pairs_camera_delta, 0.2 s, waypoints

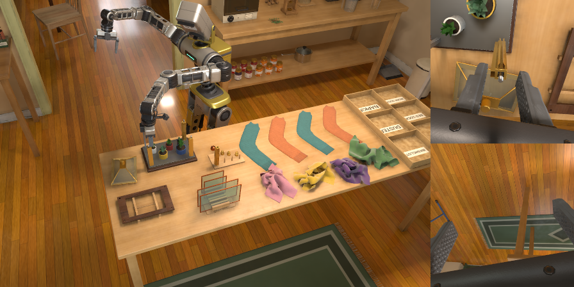R -663 -563 2189, -20 85 49, 90 -3 42, 110. L -320 -11 1801, -5 72 69, 20 68 -70, 34. Base. Camera 1449, 3 -72 -69

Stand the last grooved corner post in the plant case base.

R: position x=+0 y=+0 z=+0 rotation rx=+0.0 ry=-0.1 rz=+0.0 | L: position x=+28 y=-4 z=-2 rotation rx=-0.6 ry=+9.6 rz=+12.4 | base forward=+0 left=+0 turn_left=+0.0
